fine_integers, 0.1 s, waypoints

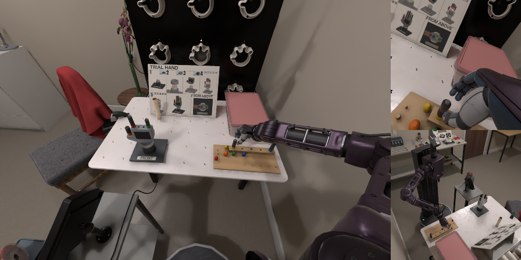R 511 -317 96, 12 32 -94, 93 -37 0, 28, tips 13 19 104, 20 59 105, 5 59 105, -8 34 55, -18 33 50. Base. Head -14 46. Camera 128 -22 613, 68 -16 -72, -24 -97 0
51074,-31714,9561,-24115,-16404,-4198,2793,1254,1870,10419,2018,5922,10530,548,5925,10505,-840,3397,5518,-1803,3296,4987,0,0,0,-2387,8002

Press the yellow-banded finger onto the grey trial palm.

51476,-30916,7921,-24037,-16535,-4168,1841,1254,2270,10419,2016,5299,10527,547,5314,10501,-842,3403,5513,-1781,3307,4991,-36,95,-7,-2273,7968
